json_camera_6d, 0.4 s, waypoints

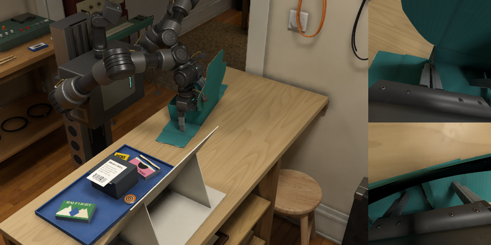R 19 -6 1813, 6 84 54, -43 51 -74, 110. L 107 -146 1946, 65 75 17, -40 52 -76, 3. Base. Camera 1879, -1 -83 -56
{"right": {"position": [0.019, -0.006, 1.813], "rotation": [0.900, 0.189, -0.393, -0.432, 0.512, -0.743], "gripper": 0.110}, "left": {"position": [0.107, -0.146, 1.946], "rotation": [0.651, -0.421, -0.631, -0.399, 0.517, -0.757], "gripper": 0.003}, "base": [0.000, 0.000, 0.000]}

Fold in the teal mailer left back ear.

{"right": {"position": [0.020, -0.001, 1.816], "rotation": [0.918, 0.167, -0.360, -0.392, 0.521, -0.758], "gripper": 0.083}, "left": {"position": [0.108, -0.141, 1.946], "rotation": [0.661, -0.406, -0.631, -0.405, 0.516, -0.755], "gripper": 0.005}, "base": [0.000, 0.000, 0.000]}
